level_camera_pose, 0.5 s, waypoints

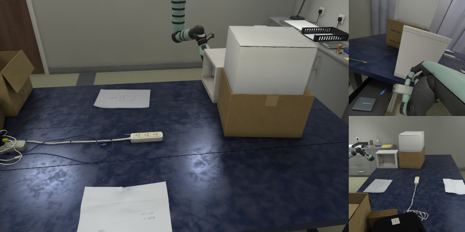R 262 708 1729, 36 93 -6, 3 -7 -100, 8, tips 15 28 108, 22 59 110, 5 44 67, -12 42 60, -27 39 54. Base. Camera 1019, 1 55 84, 100 -2 0
R566677682536593494503493400008t500500500i500500500m500500500r500500500l500500500 B500500500

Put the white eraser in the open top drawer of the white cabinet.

R566677682536593494503493400000t501503499i500497499l500501499 B563616501
